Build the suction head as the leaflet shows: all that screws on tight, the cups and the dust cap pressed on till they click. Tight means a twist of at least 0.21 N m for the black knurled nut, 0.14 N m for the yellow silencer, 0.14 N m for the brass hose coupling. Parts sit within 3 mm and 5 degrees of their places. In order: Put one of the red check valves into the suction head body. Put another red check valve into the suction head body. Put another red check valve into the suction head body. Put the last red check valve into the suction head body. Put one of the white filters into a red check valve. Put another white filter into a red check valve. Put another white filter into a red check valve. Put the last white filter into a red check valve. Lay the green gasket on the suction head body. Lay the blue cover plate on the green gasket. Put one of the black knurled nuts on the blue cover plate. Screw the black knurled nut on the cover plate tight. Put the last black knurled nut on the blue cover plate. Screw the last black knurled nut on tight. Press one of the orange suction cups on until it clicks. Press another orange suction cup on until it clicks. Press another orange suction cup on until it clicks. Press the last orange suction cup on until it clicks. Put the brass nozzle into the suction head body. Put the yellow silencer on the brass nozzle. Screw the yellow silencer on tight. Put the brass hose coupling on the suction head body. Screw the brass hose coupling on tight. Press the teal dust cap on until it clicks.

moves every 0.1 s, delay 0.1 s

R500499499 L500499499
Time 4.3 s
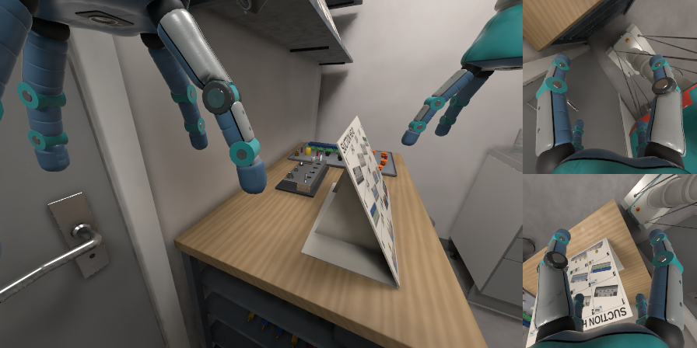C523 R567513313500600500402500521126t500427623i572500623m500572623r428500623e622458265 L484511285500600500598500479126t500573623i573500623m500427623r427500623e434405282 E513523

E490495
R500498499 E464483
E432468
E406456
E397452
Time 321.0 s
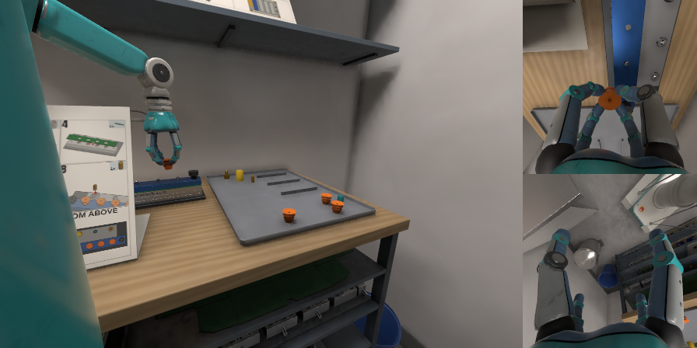C514 R603517257500600500435500576126t500427623i572500623m500572623r428500623e619467187 L434525389502600499409502542026t500520623i520500623m500480622r480500623e399449330 E550515

L449499497501502500500
L449499490
L453499485500501500500
L458500482
L471502485500501500500
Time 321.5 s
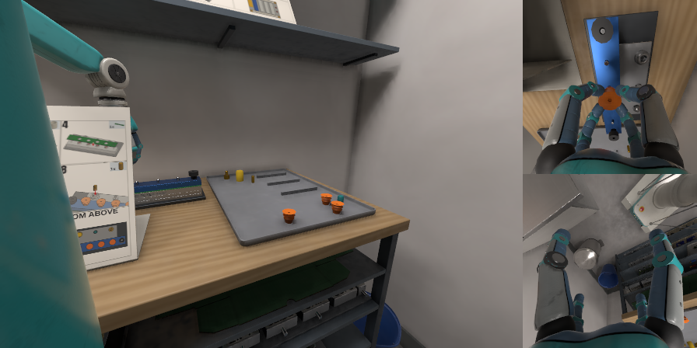C514 R603517257500600500435500576126t500427623i572500623m500572623r428500623e619467187 L407526385502600500410502544026t500520623i520500623m500480622r480500623e393446320 E550515

L484504490
L493502495
hold
hold
hold
L501506500t500491496i487501494m500513495r514501494
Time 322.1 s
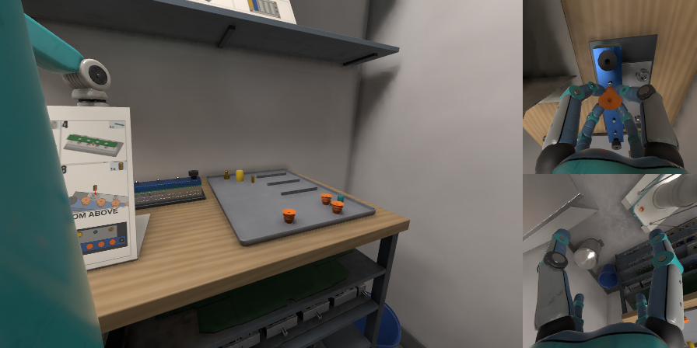C514 R603517257500600500435500576126t500427623i572500623m500572623r428500623e619467187 L401527381502600500410502544026t500520623i520500623m500480622r480500623e390445315 E550515

L502513501t500485493i479501489m500520490r521501489
L502513501t500484491i477501487m500522488r523501487
L500510500t500485492i478501488r523501487
L499509499i478501488
L500508499i478501488r522501488
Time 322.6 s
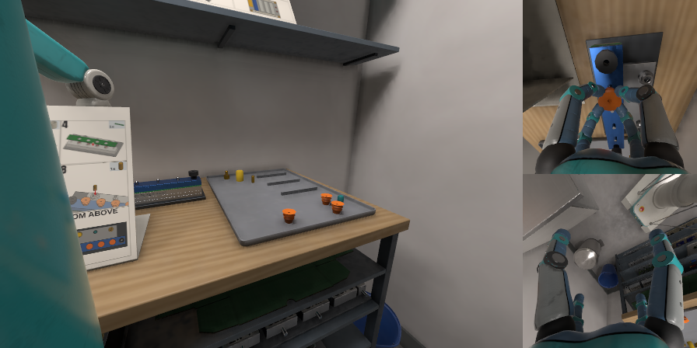C514 R603517257500600500435500576126t500427623i572500623m500572623r428500623e619467187 L401533382502600500410502544024t500518622i518500622m500481622r481500622e391446317 E550515

L500507500i478501488r522501488
L500507499
L500506499
L500508499
hold
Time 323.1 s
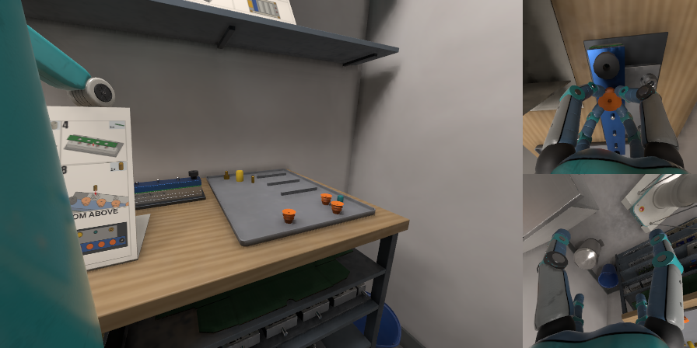C514 R603517257500600500435500576126t500427623i572500623m500572623r428500623e619467187 L401537382502600501410501544024t500518622i518500622m500481622r481500622e392447319 E550515

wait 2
L500505499
L500503499
L500501499
L500499499
L500498499
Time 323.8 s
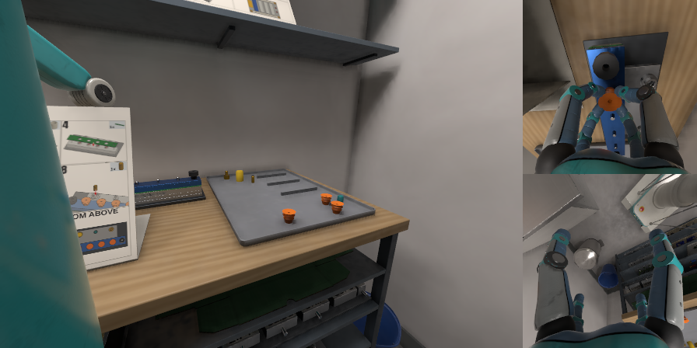C514 R603517257500600500435500576126t500427623i572500623m500572623r428500623e619467187 L401537382502600501410501544023t500518622i518500621m500481622r481500622e392447319 E550515

L500496499
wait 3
L500497499t500492497i488500495m500512495r512500495
L500498499t500499500i499500500m500501500r501500500
Lt500501500i501500500m500499500r499500500
L500498499t500502500i502500500m500498500r498500500
Lt500503499i503500499m500497499r497500499
Lt500506500i506500500m500494500r495500500
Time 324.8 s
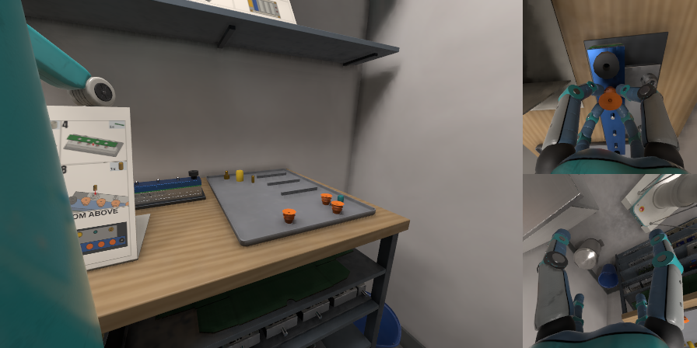C514 R603517257500600500435500576126t500427623i572500623m500572623r428500623e619467187 L402536382502600500410502544029t500521623i520500622m500479623r478500623e392446319 E550515

Lt500506500i506500500r495500500
Li505500501
L499497500
L499490500
L500482500500501500500r499500500
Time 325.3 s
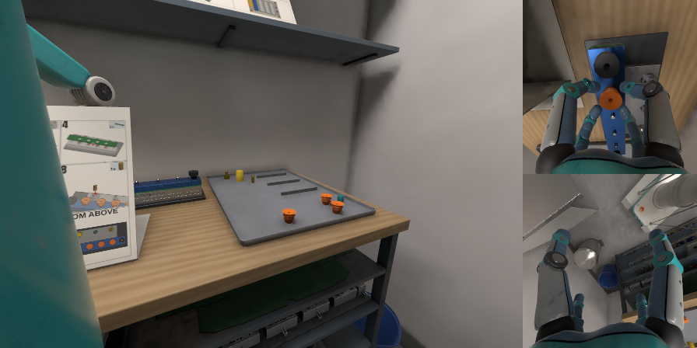C514 R603517257500600500435500576126t500427623i572500623m500572623r428500623e619467187 L402535381502600500410502545041t500527623i527500623m500473623r473500623e392446319 E550515

L507476501500504500500m500499500
L516475503500508500500i501500500
L528482505500510500500
L539491507500511500500
L547497507500512501500
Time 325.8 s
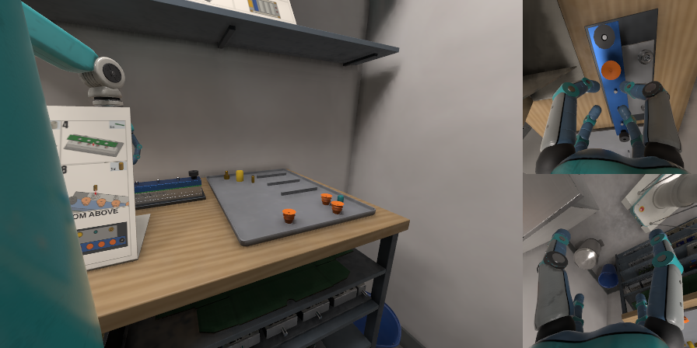C514 R603517257500600500435500576126t500427623i572500623m500572623r428500623e619467187 L411525384502600500417502555041t500528623i528500623m500473623r472500623e392445318 E550515

L551498506500513500500
L552498504501514500500
L551498502501514500500
L552499499500513500500
L552499497500513500500t500502500i502500500m500498500r498500500
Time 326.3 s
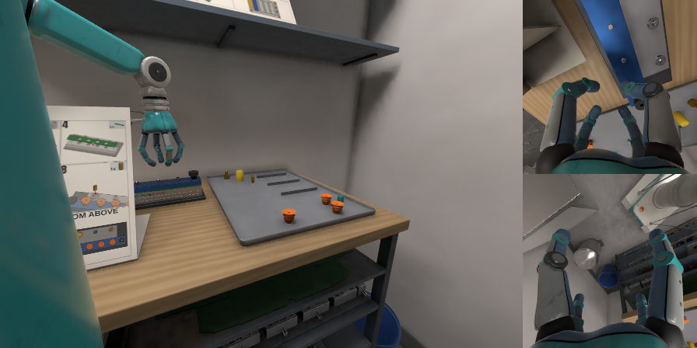C514 R603517257500600500435500576126t500427623i572500623m500572623r428500623e619467187 L439525386501600500433501575042t500528623i528500623m500473623r472500623e398449328 E550515

L551498495500514500500
L551498493500514500500
L551498491500513500500
L551498489500513500500t500502500i502500500m500497500r497500500
L549498487501513500500i502500500
